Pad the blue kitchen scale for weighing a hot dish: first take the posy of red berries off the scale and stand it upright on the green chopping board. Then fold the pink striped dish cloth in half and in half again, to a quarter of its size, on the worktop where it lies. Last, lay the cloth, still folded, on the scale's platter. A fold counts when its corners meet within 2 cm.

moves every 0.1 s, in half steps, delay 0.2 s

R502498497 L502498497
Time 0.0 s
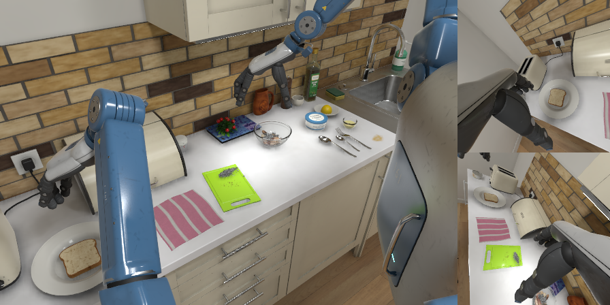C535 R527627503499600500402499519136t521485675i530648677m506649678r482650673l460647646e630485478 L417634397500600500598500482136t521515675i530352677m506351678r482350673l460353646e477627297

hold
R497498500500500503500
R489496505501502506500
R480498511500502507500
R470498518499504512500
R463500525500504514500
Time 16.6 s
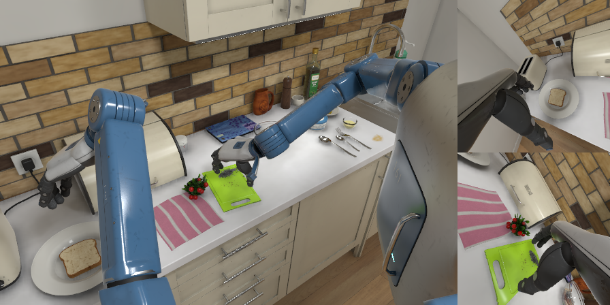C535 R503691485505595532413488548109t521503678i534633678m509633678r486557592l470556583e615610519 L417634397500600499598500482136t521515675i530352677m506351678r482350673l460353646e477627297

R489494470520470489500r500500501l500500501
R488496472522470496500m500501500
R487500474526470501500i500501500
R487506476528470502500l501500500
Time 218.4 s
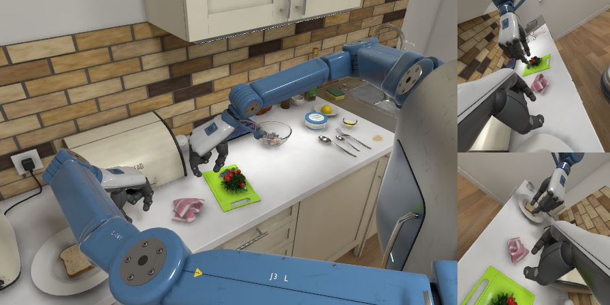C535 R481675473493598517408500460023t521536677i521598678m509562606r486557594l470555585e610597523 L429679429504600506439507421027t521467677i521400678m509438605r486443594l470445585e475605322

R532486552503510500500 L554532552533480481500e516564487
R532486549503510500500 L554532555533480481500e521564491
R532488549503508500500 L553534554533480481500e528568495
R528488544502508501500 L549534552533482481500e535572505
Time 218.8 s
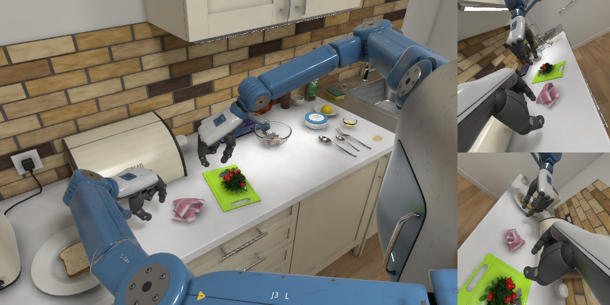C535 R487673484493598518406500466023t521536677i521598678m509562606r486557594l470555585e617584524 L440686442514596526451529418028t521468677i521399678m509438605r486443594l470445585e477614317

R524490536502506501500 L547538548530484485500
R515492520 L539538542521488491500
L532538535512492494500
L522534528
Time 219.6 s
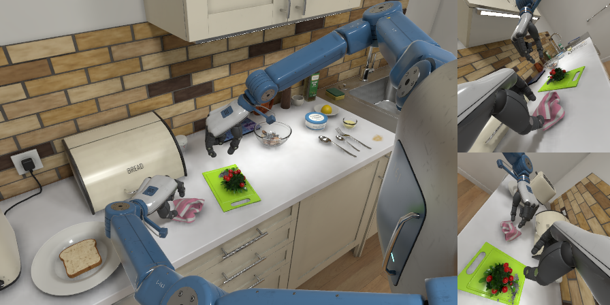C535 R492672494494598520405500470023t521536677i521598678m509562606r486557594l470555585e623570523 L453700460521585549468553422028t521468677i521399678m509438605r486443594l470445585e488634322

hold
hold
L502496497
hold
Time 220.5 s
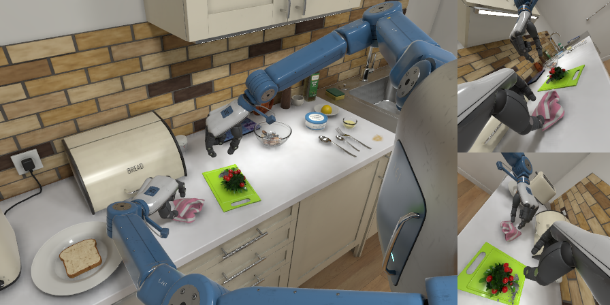C535 R492672493494598520405500470023t521536677i521598678m509562606r486557594l470555585e623571523 L453700460520585549467553422028t521468677i521399678m509438605r486443594l470445585e489634323

L498512496496500502500
L498516496496500502500
L501516496496500502500
L501512496
L502510497
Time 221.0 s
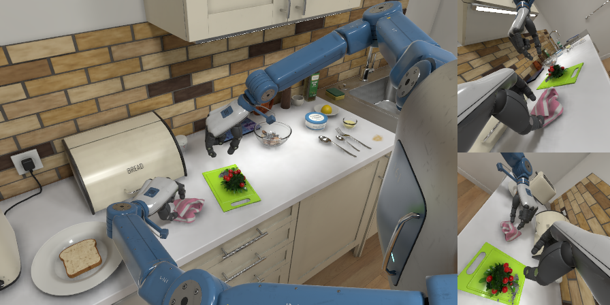C535 R492672493494598520405500470023t521536677i521598678m509562606r486557594l470555585e623571523 L452703460520586547466551421028t521468677i521399678m509438605r486443594l470445585e489634326

hold
hold
Lt500504501
L504502498t500505501
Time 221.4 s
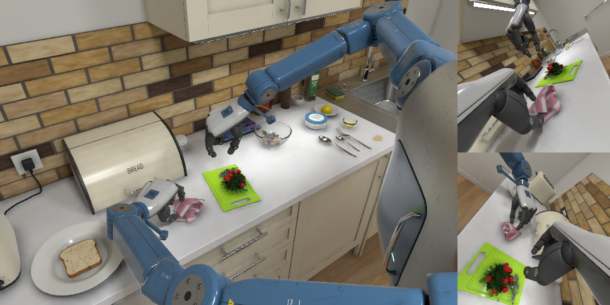C535 R492671493494598520405500470023t521536677i521598678m509562606r486557594l470555585e623571523 L452705460520587546466550420025t521465676i521399678m509438605r486443594l470445585e490633328

hold
Lt500506501
L502502490t500507501
L499502480500496500500
L495502469500494500500t500508501e490506469
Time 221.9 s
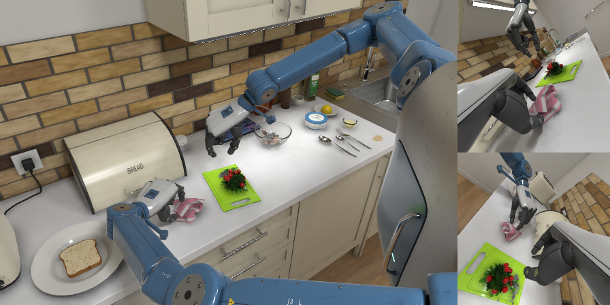C535 R492672493494598520405500470023t521536677i521598678m509562606r486557594l470555585e623571523 L452705460519587546466550420025t522465676i521399678m509438605r486443594l470445585e490633328

L492502463500494500500e488504465
L490502461500494500500t499510502
L491502464500494500500
L491504464500494500500t499510501
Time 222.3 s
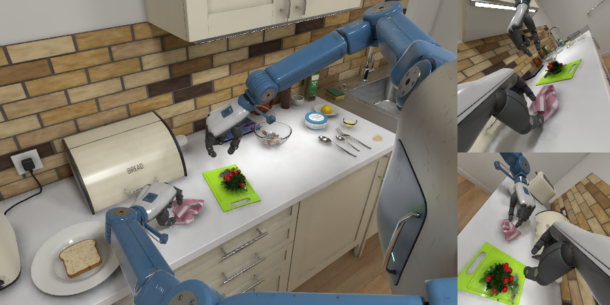C535 R492671493494598520405500470023t521536677i521598678m509562606r486557594l470555585e623571523 L450705455518587546469549419025t522465676i521399678m509438605r486443594l470445585e488634320

L493504465500494500500t499510501
L492504463500494500500t500510501
L492504463500494500500t500511501
L491506464500494500500
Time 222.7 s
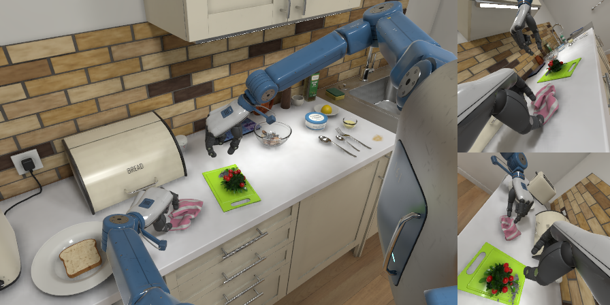C535 R492672493494598520405500470023t521536677i521598678m509562606r486557594l470555585e623571523 L448705449515587546472549417027t521467677i521399678m509438605r486443594l470445585e485636311

L491506464498494499500
L493506465497494500500
L493506465e496498478
L495506472500496500500t500511501e498500486
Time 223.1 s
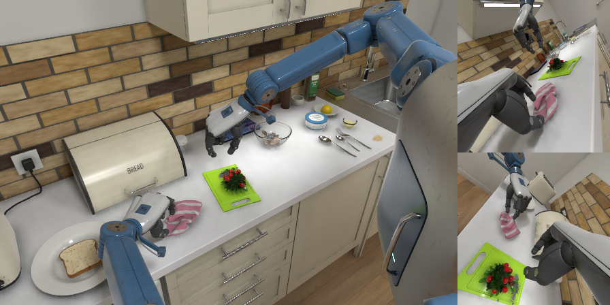C535 R492671493494598520405500470023t521536677i521598678m509562606r486557594l470555585e623571523 L446705443513588546476548415027t521467677i521399678m509438605r486443594l470445585e484637303

hold
L501506491t499511501
hold
hold
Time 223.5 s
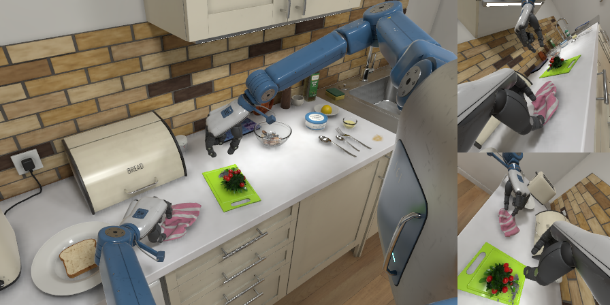C535 R492671493494598520405500470023t521536677i521598678m509562606r486557594l470555585e623570523 L445705439512588546478547415028t522468677i521399678m509438605r486443594l470445585e482636297

hold
hold
Rt500501500i500499500 L502488494496500502500
L503472495490500503500
Ri500499500 L502460497486498502500
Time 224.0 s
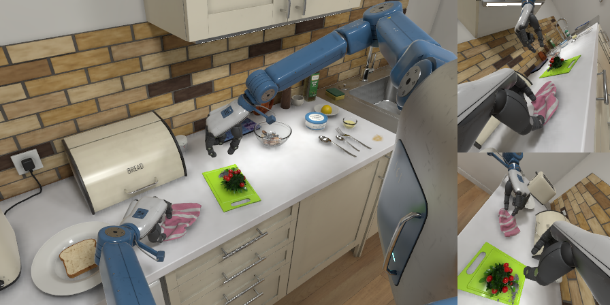C535 R492672493494598520405500470023t521536677i521598678m509562606r486557594l470555585e622571523 L445705439512588545478547415028t522468676i521399678m509438605r486443594l470445585e482636297

L506460499483498500500t500495500
L506466499475494497500t501491499
L506472499470488494500e465414532
L504476498466486493500
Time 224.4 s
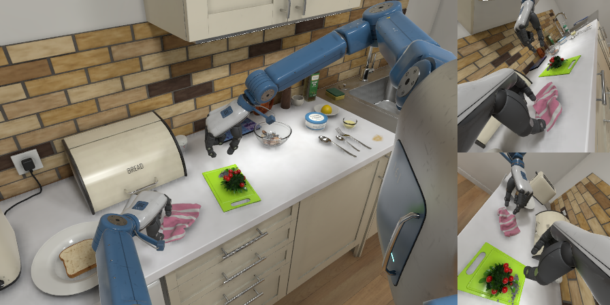C535 R492672493494598520405500470022t521536677i521597678m509562606r486557594l470555585e623570523 L445700438510592537478539410037t521477678i521399678m509438605r486443594l470445585e478628296

R502498497500502500500 L503478495463486494500t500498500
R495500494496504499500 L503478495463486494500
R485502490493508500500 L504478498465484495500
R476504488488510499500 L504482498465484495500
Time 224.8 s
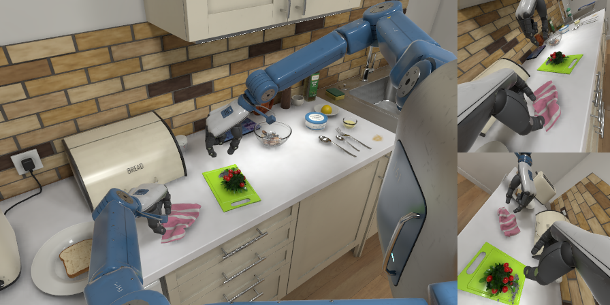C535 R492672494494598520404500471022t521536677i521597678m509562606r486557594l470555585e623570523 L445696437513598517488518402029t522469677i521399678m509438605r486443594l470445585e471610302

R472506488486512500500 L506486499465484495500
R468508487484512498500 L503490495477476494500e504476539
R467508484484514498500 L505492493492468494500e498486499
R464508482483516500500 L504494488501462496500
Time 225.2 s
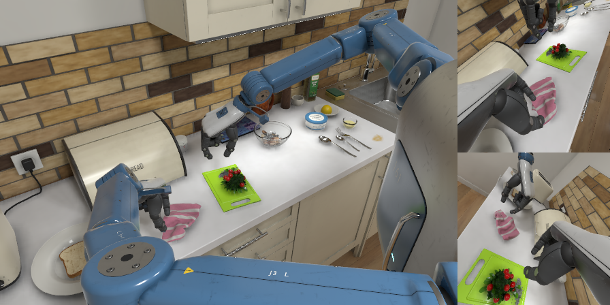C535 R488673491496599512403499477022t521536677i521597678m509562606r486557594l470555585e620577524 L446693436518598494500494400028t521468677i521399678m509438605r486443594l470445585e470596313

R463506479483516500500 L505492489503462495500
R464510482483516500500 L506496492503460495500
R464510485481516499500 L506498495502460494500
R464512485481516499500 L508498496502460494500
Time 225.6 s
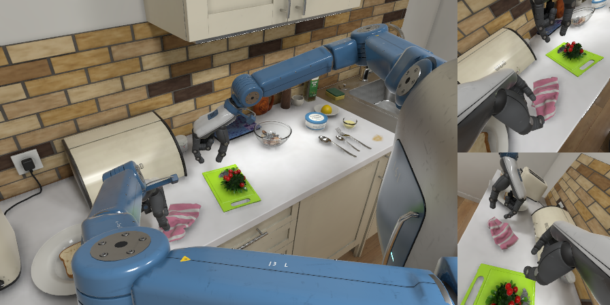C535 R480675488498600500401498487022t521536677i521597678m509562606r486557594l470555585e615588524 L447692435523597496524490403028t522468677i521399678m509438605r486443594l470445585e468590310

R464510485483516500500 L508500496502462494500e499476502
R465512483483516500500 L510502492502462494500e498500496
R468512483483516500500 L509504491502462494500e499520484
R470512484483516500500 L509502491502460494500e499526484
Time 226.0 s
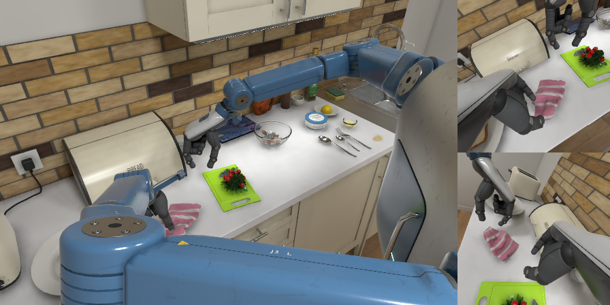C535 R473678484499599487400499499022t521536677i521597678m509562606r486557594l470555585e610598522 L448692435527596505549490414028t522468677i521399678m509438605r486443594l470445585e467581308

R473514483484514501500 L509504491502460494500e500522490
R476514486486512500500 L511504495501460498500
R480516486487510501500 L511506495502460501500
R482518485 L511506495500460503500
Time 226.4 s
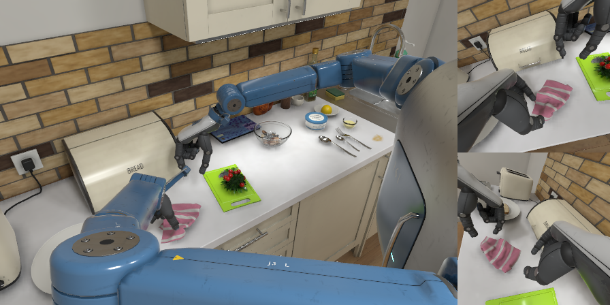C535 R466681480498597475400501509022t521536677i521597678m509562606r486557594l470555585e605606521 L449693434529595514570489430028t522468677i521399678m509438605r486443594l470445585e467584304

R485522482499504502500e475528490 L510506492500460503500
R486522478e474530489 L509504494501460506500
R489524480 L510506492501460506500
R491528479 L511508495501462506500e508528523
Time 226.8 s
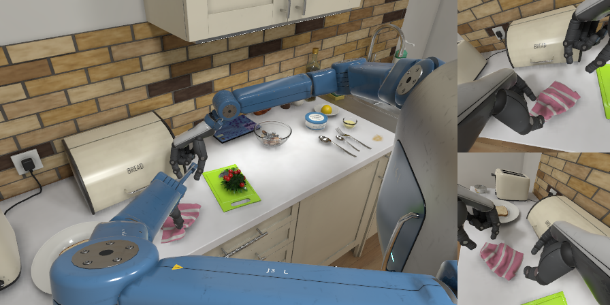C535 R462685477497595469401501514022t521536677i521597678m509562606r486557594l470555585e602612519 L450694434523595523587490452028t522468677i521399678m509438605r486443594l470445585e467587303

R493528483 L512508496499462504500e510526531
R493528483 L512510496499460504500e512528538
R494530481 L513510495499460504500e513528541
R493526483 L513510495498460506500
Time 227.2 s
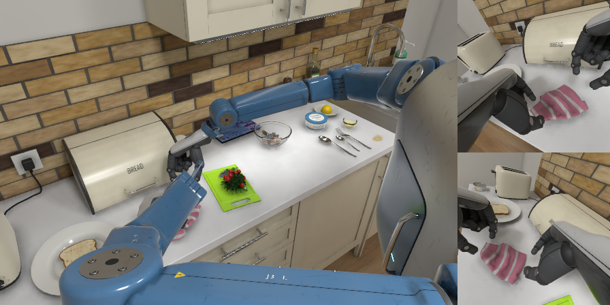C535 R459691474497595469401501514022t521536677i521597678m509562606r486557594l470555585e599617517 L450696434512595529597494478028t522468677i521399678m509438605r486443594l470445585e468592305

R495526482 L511508495498462506500
R494522484 L511508498499468504500
R496522485 L508506496499476502500
L505502496499488502500
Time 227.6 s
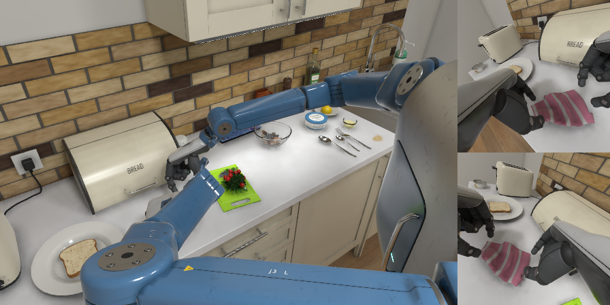C535 R457697471497595469401501514022t521536677i521597678m509562606r486557594l470555585e597622515 L452697434501595532600498505028t522468677i521399678m509438605r486443594l470445585e470597311

R499502494 L502500497
hold
R502496497
hold
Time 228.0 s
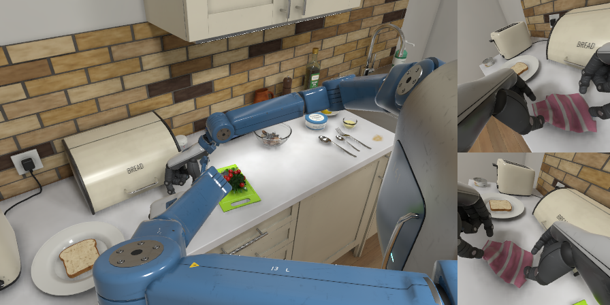C535 R457700469497595470401501514022t521536677i521597678m509562606r486557594l470555585e596624514 L452698434496595532599499516028t522468677i521399678m509438605r486443594l470445585e471600314

hold
hold
L501500498
hold
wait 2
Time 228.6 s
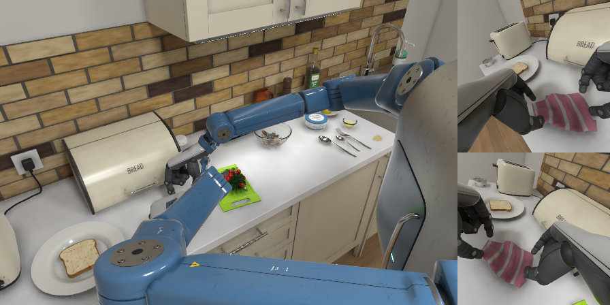C535 R457700469496595470401501514022t521536677i521597678m509562606r486557594l470555585e596624514 L452699434496595531599499516028t522468677i521399678m509438605r486443594l470445585e471600315

R499510494t500501500i500498500 L501510498500494500500t500498500i500503500e510528510
R496522492500498500500 L499524502500488500500t500495500i500506500e518554515
R494530491 L498534503498484499500t500495500e527576517
R493528493 L497534505500484500500t500498499i500503499e530578516
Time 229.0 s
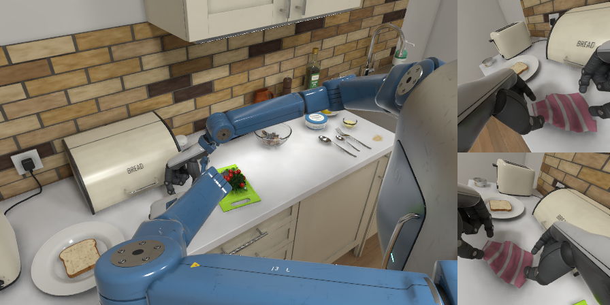C535 R456701469496595470401501515021t521537677i521597678m509562606r486557594l470555585e596624513 L452699434495595531599499517028t522468677i522400678m509438605r486443594l470445585e472601315

R497522493500500500500 L499528502500488500500t500494499i500507499m500500498r500500498l500499498e526564511
R501518496 L501522498502492501500t500499500i499500500m499500500r500500499l500499500e520548507
R502512497 L501516496m500500501e515538506
R503512495 L501514496r500500501l500500501e515534503
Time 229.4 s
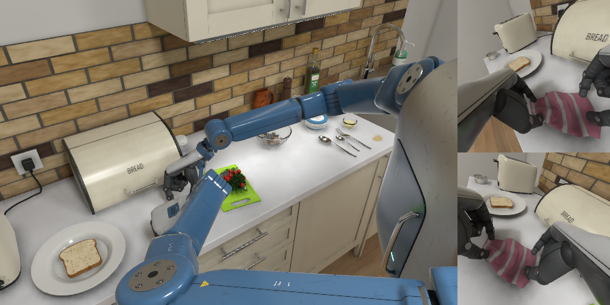C535 R455707468497595469401502513020t522537677i522595678m509562606r486557594l470555585e594628511 L451706435494595530596498527019t522462676i522406678m509438605r486443594l470445584e477615317

R502506497 L501510496i500499500e511524505
hold
L501508498500500500500t499500500
L501506498
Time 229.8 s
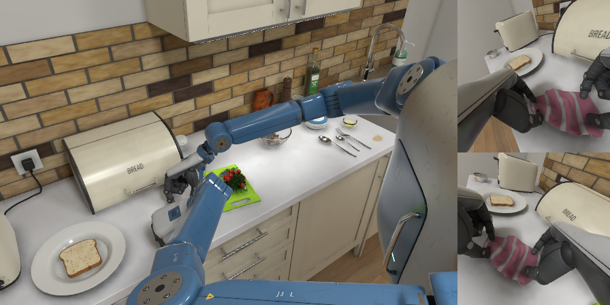C535 R455709468497595469401501513019t522538677i522595678m509562606r486557594l470555585e593629511 L451709435492595530596499528018t522462676i522406678m509438606r486443594l469444585e479620316

Li499497501
R501504498t499499500
R501506498
Rt499500499
R502506497 Li499496501
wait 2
Rt499501500i500496499m500500499
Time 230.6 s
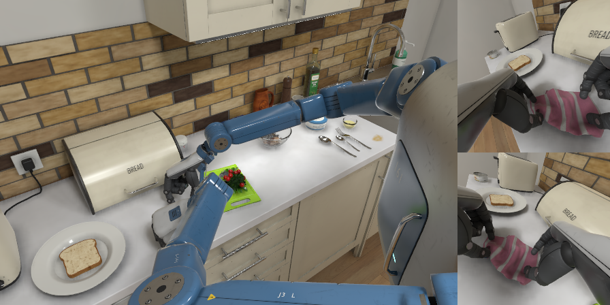C535 R455709468498595469401502513020t522538676i522595678m509562606r486557594l470555585e593629511 L451709435492595530596499528018t522462676i522406678m509438606r486443594l469444585e479621316

Rt500506499i501491498m500500496r500500497l500501497 Lt498501501i499495501
R501504498500500500500t500511498i501488497m500499495r500500496l501501496
Ri501491498m500500495r500500496
R501504498500500500500t499505499i500497499m500500495r500500496l501501496
R501502498t499499501i500501501m500500496r500500496 Li499495500
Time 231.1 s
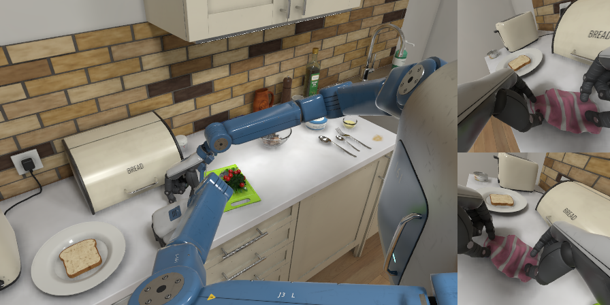C535 R455710468498595469401502513006t523545674i523585676m509561601r486557590l470556581e593629511 L451708435492595530596499528018t521461677i521406678m509438606r486443594l469444585e479621316

Rt499496502i499503502m500500496r500501496l500501497
Ri499504502m500500496r500501496l500501497
Ri499502501m500501498r499501498
Rm500500501r499501500l500500501 L502508497t499502500
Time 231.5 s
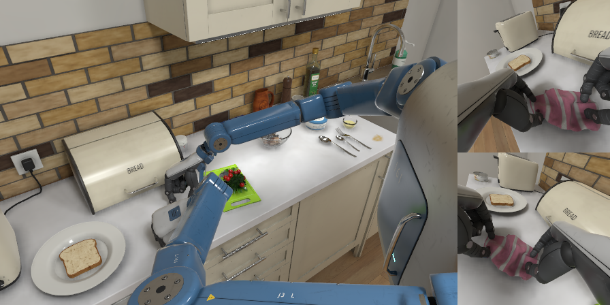C535 R455710468498595469401502513005t523547675i522585677m510562595r486558585l470557577e593630510 L451708435493595530596499528019t521462677i521403678m509438606r486443594l469444585e479620316

R504504498m499500504r500500503l500499503 Li499498501
R504506498m499500505r500500504l501499504
R504508498m500500504r500500504l501499503 Lt498502500i499498501
Rt498496501m500500504r500500503l501499503
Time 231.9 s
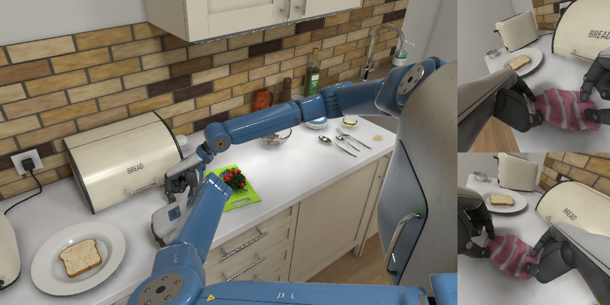C535 R455710468498595469401502513006t523547675i522586677m509562597r486558586l469557578e593629510 L451708435492595530596499528020t521462677i521404678m509438606r486443594l469444585e479621316

Ri499501500 Li499498501
Rm500500502r500499502
Rm500500502l500500501 Li499499500
Ri500502501 Lt499501499
hold
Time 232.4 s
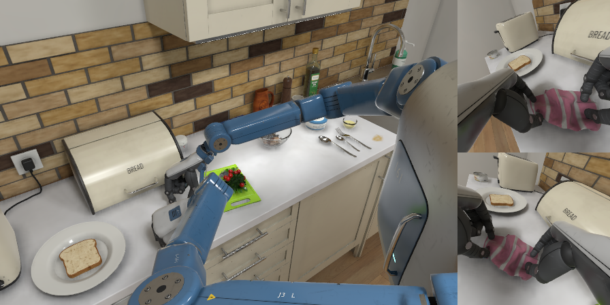C535 R455710468498595469401502513006t523547675i522586677m509562602r486557591l470556582e593630510 L451708435492595530596500528020t521463677i521404678m509438606r486443594l469444585e479620316

Ri500501500 Lt500501500i499500500
Rt499504499i501493498m500500499 Lt500497501i500505500
Rt500515496i502483495m500500496r500501497l501501497 Lt501497501
Rt501525492i504475490m500500495r500500496 Lt501495500i501506500
Rt501521493i504480492m500500495r500500496l501501497 Lt500494500i500506500
Rt500519493i503482492m500500496r500501496l501501497 Li501506500
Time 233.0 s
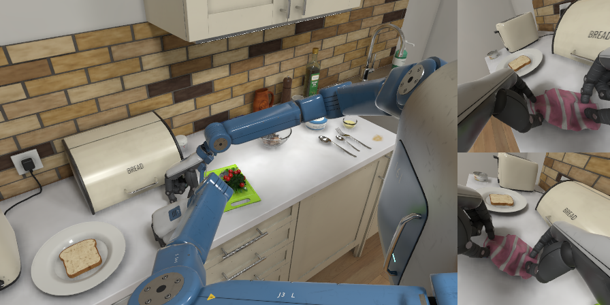C535 R455710468498595469401502513000t524552674i523578675m509562601r486557590l470556581e593630510 L451708435492595530596500528018t521462677i521407678m509438606r486443594l469444585e479620316

Rt500519493i503481492m500500496r500501496l500501497 Lt500496500i501507500
Rt500520493i503480492m500500496r500501496l500501497 Lt500495500i501508500
Ri504479491m500500496r499501496l500501497 Lt499495500i500508500
Rt501521492i504478491m500501496l500501497 Lt499495500i500509499
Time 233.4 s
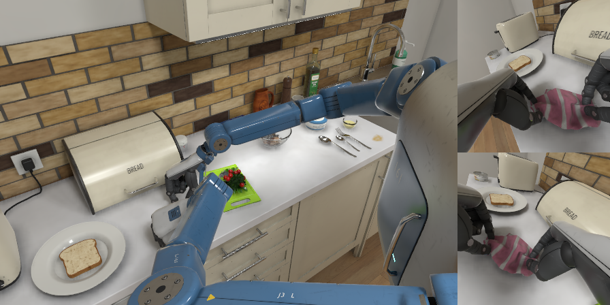C535 R455710468498595469401502513000t524556673i524576675m509562595r486558585l470558577e593630510 L450708434492595530596500528010t522456677i522412679m509438606r486443594l469444585e479620316

Rt501522492r499501497 Lt500495500i501510499
Rm500502498r500502498 Lt500495500i501509499
Ri504477490l500500499 Lt500496500i501507499
Rt501523491r500502499 Lt499495500i501507499
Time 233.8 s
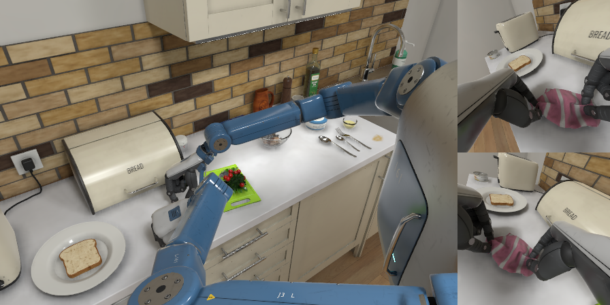C535 R455710468498595469401502513000t524556674i524576676m510563590r486559581l469559573e593630510 L451709435492595530596499528000t522449677i523422679m509438606r486443594l469444585e479620316

Ri505476490 Lt499494500
Lt500491497i502510497m500500499r500500499l501500499
Rt500523491i501475489 Lt502479492i504522491m500500496r500500496l501500496
Rt500523491i493478490 Lt503468487i506533485m500501495
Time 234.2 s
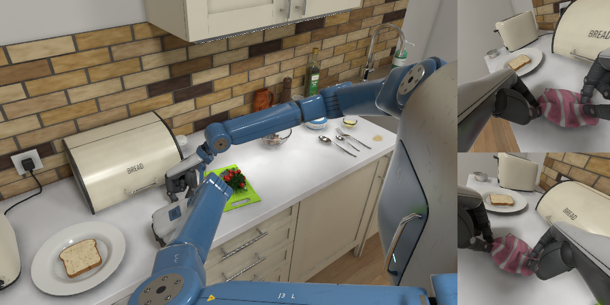C535 R455710468498595469401502513000t525557674i527576676m510564589r486561579l469559572e593630510 L451708435493595530596499528000t522447678i523426679m509438606r486443594l469444585e479620316

Ri493479490 Lt503465486i506534484m500500495r500500496l501499496
Lm500500495r500500496l501499496
Rt503521492i490483492 Lm500500496r500499496
Ri491481491 Lm500500496r500499496l500499497
